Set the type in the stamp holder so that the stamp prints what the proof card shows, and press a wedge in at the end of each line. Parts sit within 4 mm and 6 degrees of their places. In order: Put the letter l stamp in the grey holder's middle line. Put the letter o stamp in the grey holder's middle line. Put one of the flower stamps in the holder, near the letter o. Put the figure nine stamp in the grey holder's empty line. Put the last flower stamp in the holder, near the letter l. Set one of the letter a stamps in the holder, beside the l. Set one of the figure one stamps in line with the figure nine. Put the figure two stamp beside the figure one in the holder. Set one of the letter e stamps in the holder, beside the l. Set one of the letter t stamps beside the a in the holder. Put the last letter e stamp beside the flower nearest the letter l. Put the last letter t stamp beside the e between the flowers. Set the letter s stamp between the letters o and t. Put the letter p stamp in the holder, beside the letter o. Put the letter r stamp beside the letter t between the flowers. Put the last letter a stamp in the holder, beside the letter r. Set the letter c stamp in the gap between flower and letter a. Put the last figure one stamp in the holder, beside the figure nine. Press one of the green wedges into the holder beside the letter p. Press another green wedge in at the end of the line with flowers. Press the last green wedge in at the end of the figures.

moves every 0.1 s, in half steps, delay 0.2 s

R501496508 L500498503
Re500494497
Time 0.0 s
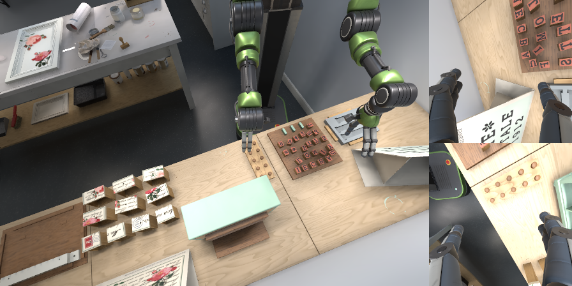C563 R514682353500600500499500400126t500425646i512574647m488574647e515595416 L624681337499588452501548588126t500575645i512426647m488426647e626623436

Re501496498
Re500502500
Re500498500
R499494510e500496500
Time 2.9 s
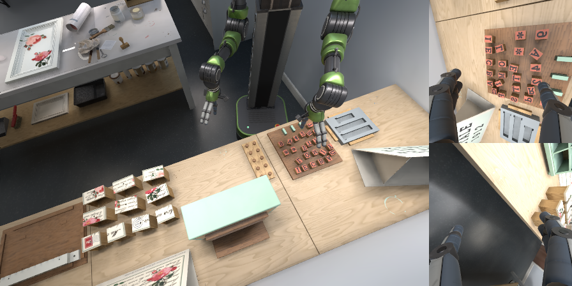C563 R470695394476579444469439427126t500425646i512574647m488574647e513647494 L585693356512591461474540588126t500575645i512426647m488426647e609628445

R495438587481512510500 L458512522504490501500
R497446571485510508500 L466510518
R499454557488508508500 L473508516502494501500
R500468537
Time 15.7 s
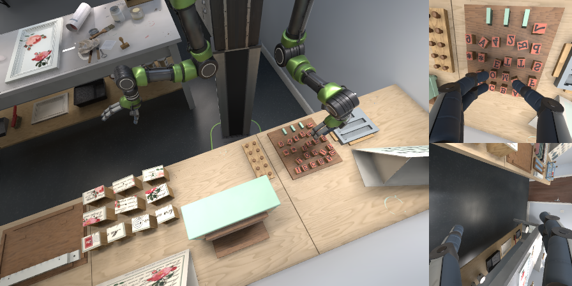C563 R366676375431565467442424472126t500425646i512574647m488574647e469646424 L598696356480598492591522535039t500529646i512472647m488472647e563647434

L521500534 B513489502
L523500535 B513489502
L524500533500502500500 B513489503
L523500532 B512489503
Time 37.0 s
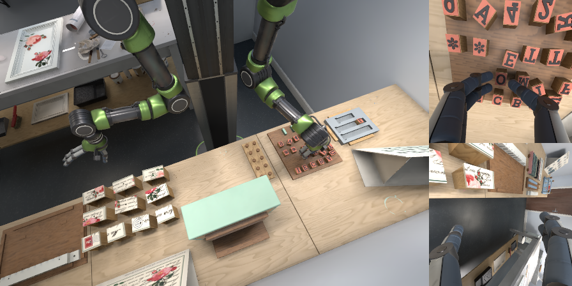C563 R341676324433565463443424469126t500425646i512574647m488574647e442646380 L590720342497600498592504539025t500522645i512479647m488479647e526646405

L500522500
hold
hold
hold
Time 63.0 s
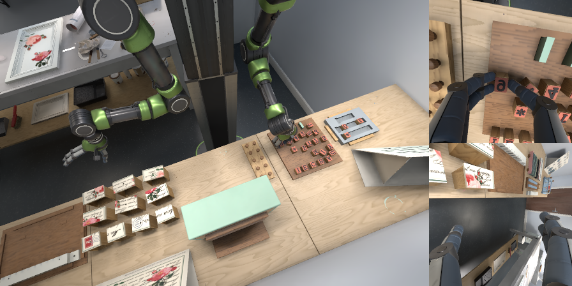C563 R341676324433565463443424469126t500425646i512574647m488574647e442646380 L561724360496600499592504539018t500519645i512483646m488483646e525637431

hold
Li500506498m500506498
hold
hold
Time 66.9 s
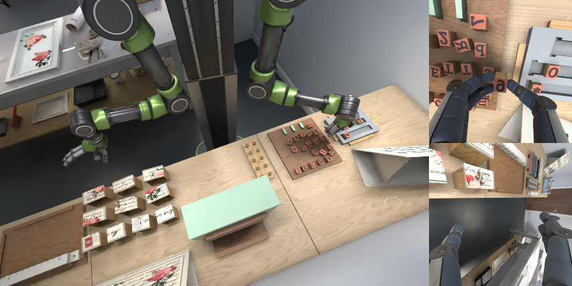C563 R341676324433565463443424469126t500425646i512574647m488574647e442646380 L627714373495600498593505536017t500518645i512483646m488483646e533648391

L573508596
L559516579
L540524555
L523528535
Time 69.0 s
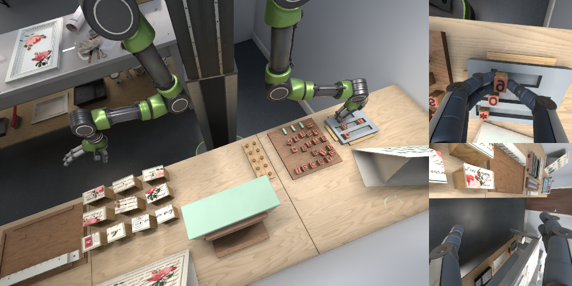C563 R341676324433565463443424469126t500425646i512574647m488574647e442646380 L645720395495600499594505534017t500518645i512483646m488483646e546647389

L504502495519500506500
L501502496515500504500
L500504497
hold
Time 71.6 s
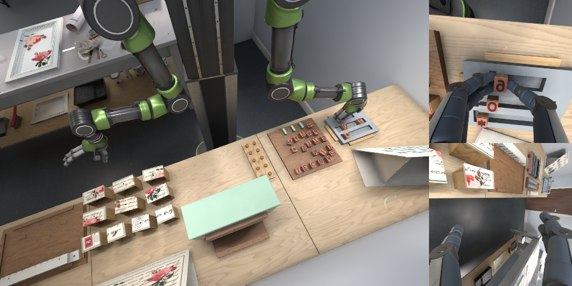C563 R341676324433565463443424469126t500425646i512574647m488574647e442646380 L645724395495600501594505533018t500519645i512483647m488483647e548647389

Lm500498500
Li500499500
Li500498500m500498500
Lt500501500
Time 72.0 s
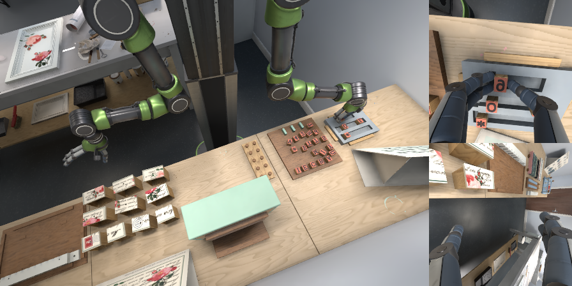C563 R341676324433565463443424469126t500425646i512574647m488574647e442646380 L645724395495600501594505533022t500520645i512481647m488481647e548647389

hold
Lt500501500
Lt500501500
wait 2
L500488500
L498478499
L498464499
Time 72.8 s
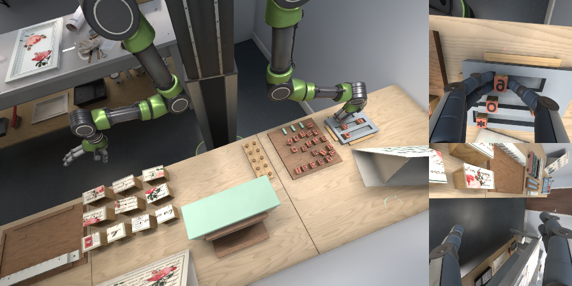C563 R341676324433565463443424469126t500425646i512574647m488574647e442646380 L645723395495600501594505533025t500522645i512479647m488480647e548647389

L494458498
L485464490
L471474475
L451486456
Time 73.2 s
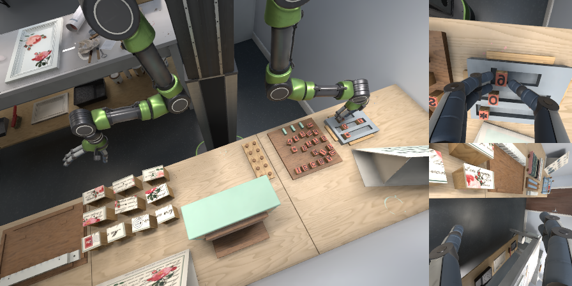C563 R341676324433565463443424469126t500425646i512574647m488574647e442646380 L644717394495600501594505533025t500522645i512479647m488480647e546647389

L434494439501500498500
L416498423
L403500413501500498500
L396498407501500498500
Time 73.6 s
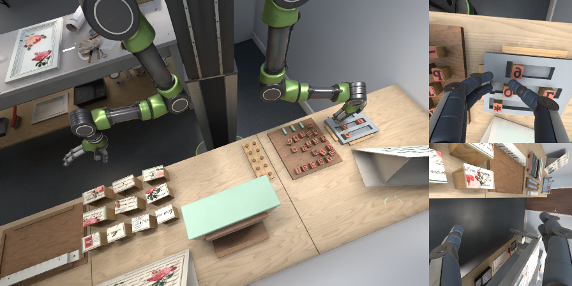C563 R341676324433565463443424469126t500425646i512574647m488574647e442646380 L636716386495600501594504533025t500522645i512479647m488480647e537648389

L393496404
L391496406501500498500
L390496407
L387498410
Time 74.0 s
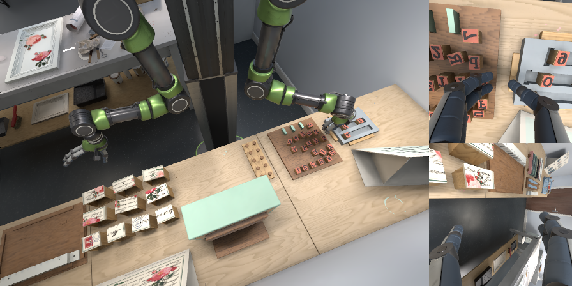C563 R341676324433565463443424469126t500425646i512574647m488574647e442646380 L619716370497600503594502533025t500522645i512479647m488480647e525647394

L383500412500498500500
L379502416
L379502424502500501500
L381504446502500501500
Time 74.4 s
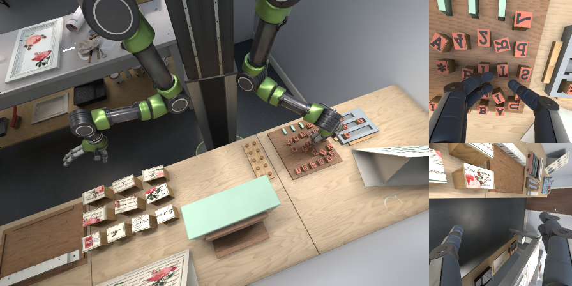C563 R341676324433565463443424469126t500425646i512574647m488574647e442646380 L601716356498600504594501534025t500522645i512479647m488480647e521645403

L383504474502500501500
L401508500
L422510515
L450510516
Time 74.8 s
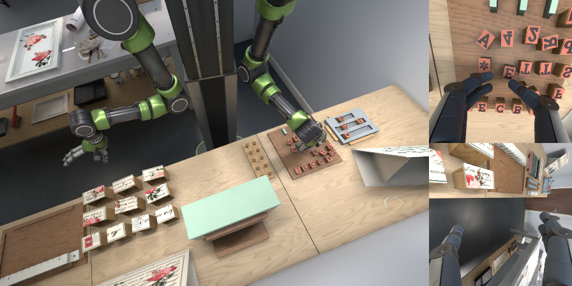C563 R341676324433565463443424469126t500425646i512574647m488574647e442646380 L582716349498600505594500534025t500522645i512479647m488479647e523643413

L473508511
hold
L496504502500500500500
hold
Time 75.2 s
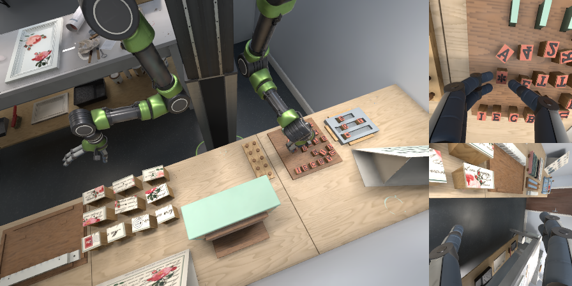C563 R341676324433565463443424469126t500425646i512574647m488574647e442646380 L576718351498600505594501534025t500522645i512479647m488479647e523642418

hold
hold
hold
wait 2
L503500500
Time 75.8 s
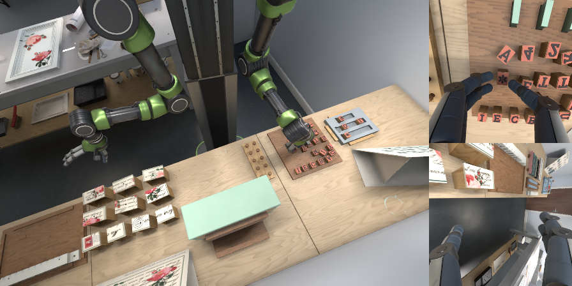C563 R341676324433565463443424469126t500425646i512574647m488574647e442646380 L576718351498600505594500534025t500522645i512479647m488479647e523642418

hold
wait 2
L500506503
L502514501
L502522501
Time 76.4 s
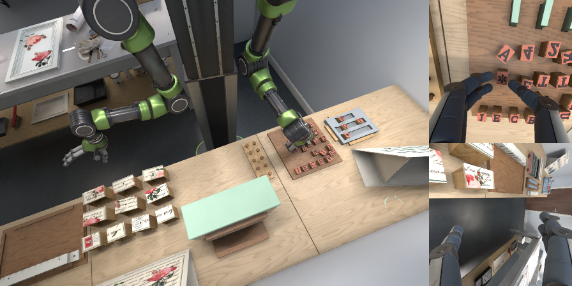C563 R341676324433565463443424469126t500425646i512574647m488574647e442646380 L576718351498600505594500534025t500522645i512479647m488479647e523642418

L502526501
L502526501
L502520501
hold
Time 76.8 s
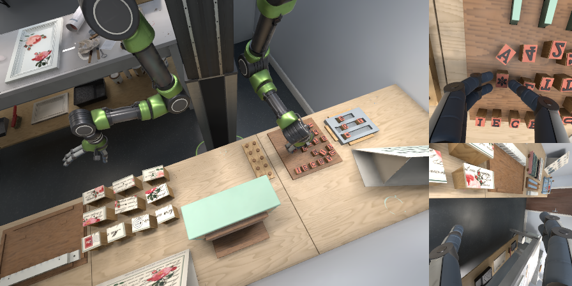C563 R341676324433565463443424469126t500425646i512574647m488574647e442646380 L576722351498600505594500534025t500522645i512479647m488479647e524643417

L499506502
hold
hold
hold
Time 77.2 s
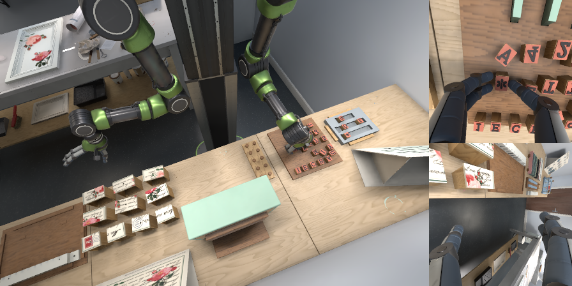C563 R341676324433565463443424469126t500425646i512574647m488574647e442646380 L576723351498600505594500534025t500522645i512479647m488479647e524643417

Lt500496500i500505500m500504500
Lm500505500
Lt500496500i500505500m500505500
Lt500501500m500502500
Lt500497499i500503499m500502499
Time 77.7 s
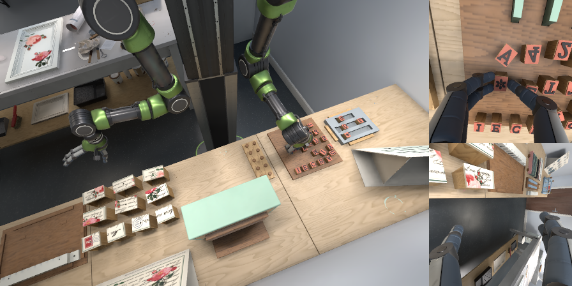C563 R341676324433565463443424469126t500425646i512574647m488574647e442646380 L576723351498600505594500534019t500519646i512483647m488483647e524643417

Lt500493498i500505498m500504498
Lt500490497i500506498m500506498
Li500506498
Li500507498m500507498
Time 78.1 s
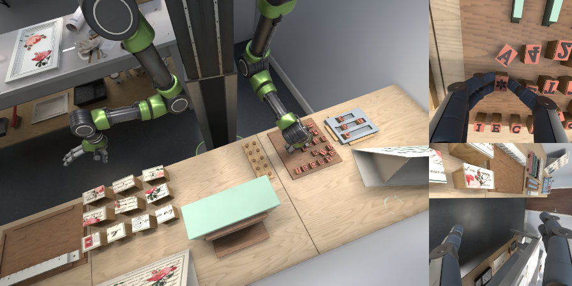C563 R341676324433565463443424469126t500425646i512574647m488574647e442646380 L576724351498600505594500534017t500518645i512484647m488483646e524643417

hold
hold
L502490501
L502478501
L502462501
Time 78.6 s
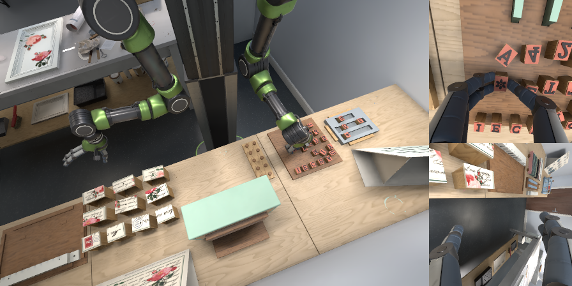C563 R341676324433565463443424469126t500425646i512574647m488574647e442646380 L576723351498600505594500534017t500518645i512484647m488483647e524643417

L502452501
L504452498
L512458495
L530472486
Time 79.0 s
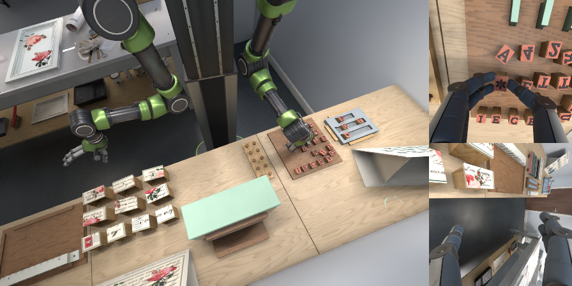C563 R341676324433565463443424469126t500425646i512574647m488574647e442646380 L576717351498600504594500534017t500518645i512484647m488483647e523642418

L553484477
L583496473
L609500477500498500500
L627502495
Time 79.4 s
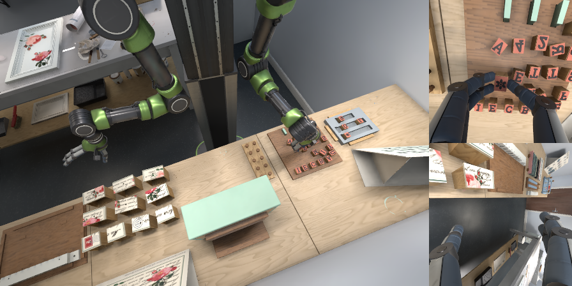C563 R341676324433565463443424469126t500425646i512574647m488574647e442646380 L585713348498600504594501534017t500518645i512484647m488483647e523644412

L636500516
L639500534
L640498545
L639496549
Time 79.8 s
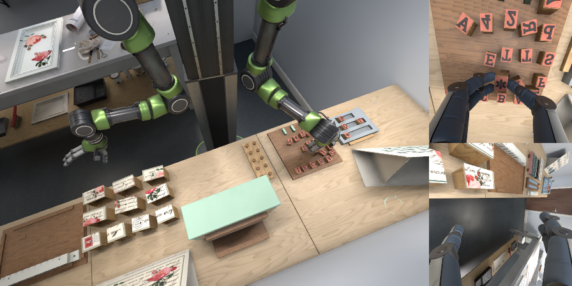C563 R341676324433565463443424469126t500425646i512574647m488574647e442646380 L604714349497600504594501535017t500518645i512484647m488483646e527647399

L641494553501498498500
L639496555
L640496558
L637498561
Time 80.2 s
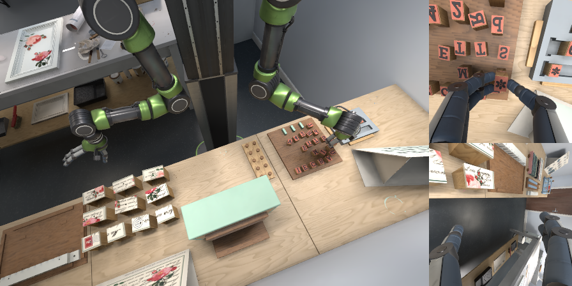C563 R341676324433565463443424469126t500425646i512574647m488574647e442646380 L626713356497600504594502535017t500518645i512484647m488483646e536648390

L635498564
L633498565
L632498567
L630498566
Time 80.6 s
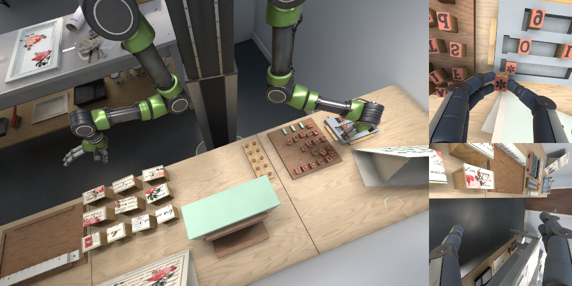C563 R341676324433565463443424469126t500425646i512574647m488574647e442646380 L648713366497600505593502536017t500518645i512484647m488483646e552646385

L625498563501498498500
L608504555
L589510544
L561518530
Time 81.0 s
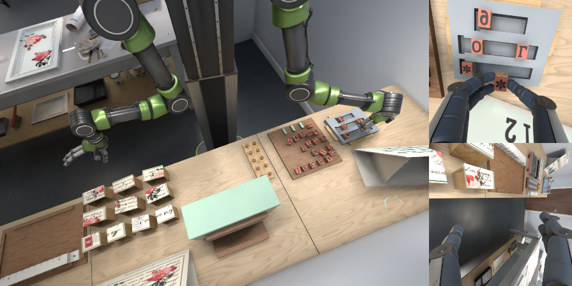C563 R342676324433565463443424469126t500425646i512574647m488574647e442646380 L670714377497600505593501536017t500518645i512484647m488483646e570642383

L536522520
L517522511
L503520505
L500512503
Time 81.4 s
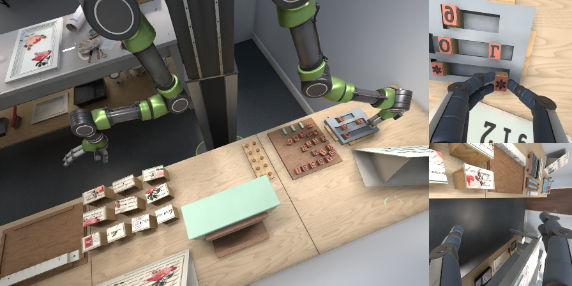C563 R342676324433565463443424469126t500425646i512574647m488574647e442646380 L676718380497600505593501536017t500518645i512484647m488483646e579638383

hold
L499500502498500499500
hold
hold
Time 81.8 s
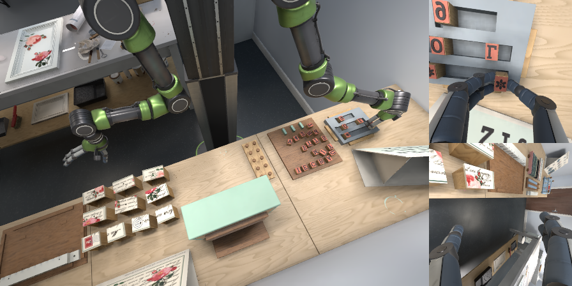C563 R342676324433565463443424469126t500425646i512574647m488574647e442646380 L677719380497600505593501536017t500518645i512484647m488483646e580637383

hold
L497500500504500501500
L498502499512500505500
L500504497516502506500
L501506496518502507500
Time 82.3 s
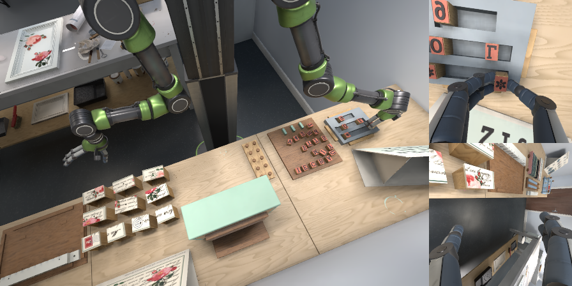C563 R342676324433565463443424469126t500425646i512574647m488574647e442646380 L676719380497600506593501536017t500518645i512484647m488483646e581637383

L500506497515500504500
hold
L498502499504500501500
hold
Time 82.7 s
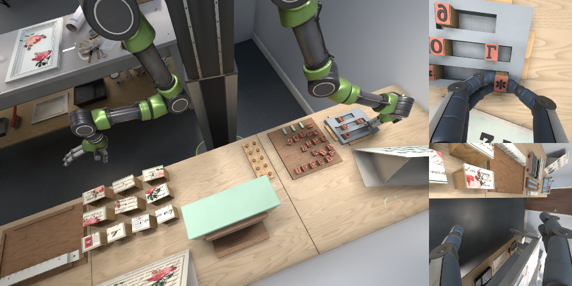C563 R342676324433565463443424469126t500425646i512574647m488574647e442646380 L677721380494599514593501536017t500518645i512484647m488483646e584635380

L498500499
L498500499
L500500500497500500500
L499502502494500498500
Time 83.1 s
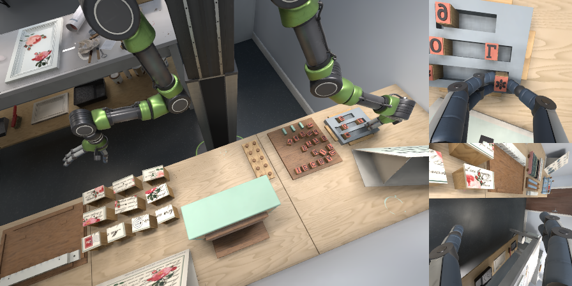C563 R342676324433565463443424469126t500425646i512574647m488574647e442646380 L677721379493599516593501536017t500518645i512484647m488483646e585634380

L497504503491500498500
L496506505488500495500
L496506505488500495500
L498508506488500495500
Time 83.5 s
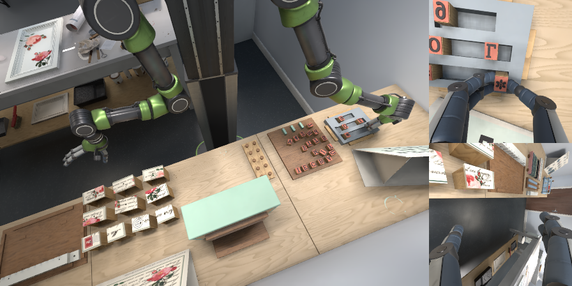C563 R342676324433565463443424469126t500425646i512574647m488574647e442646380 L677722379494599513593501536017t500518645i512484647m488483647e584635381

L498508506490500497500
L499508504
L500504503
L502502504498500499500
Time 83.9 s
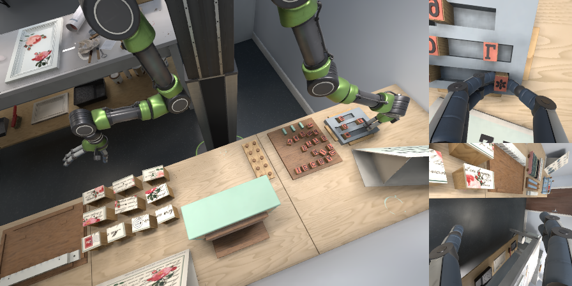C563 R342676324433565463443424469126t500425646i512574647m488574647e442646380 L677723380496600507593501536017t500518645i512484647m488483647e583636383

hold
hold
hold
Lt500494498i500506498m500505499
